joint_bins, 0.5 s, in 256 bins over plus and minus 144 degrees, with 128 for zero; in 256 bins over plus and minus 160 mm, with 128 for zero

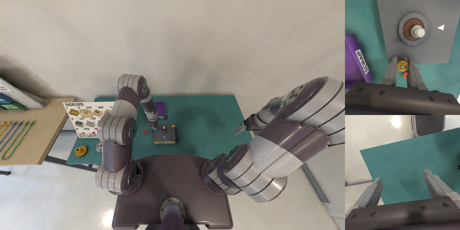R joints 45 -7 34 112 0 40 -45, 267 -392 305, 0 0 -100, 0 100 0, 94. L joints -9 46 22 100 1 11 85, 420 131 83, 0 0 -100, -97 23 0, 24. Torso joints 867. Base. Head 0 57. Camera 14 0 870, 54 0 -84, 0 -100 0

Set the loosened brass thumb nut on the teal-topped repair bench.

128 128 128 128 128 128 128 255 128 128 127 128 127 128 183 0 128 128 128 128 128 128
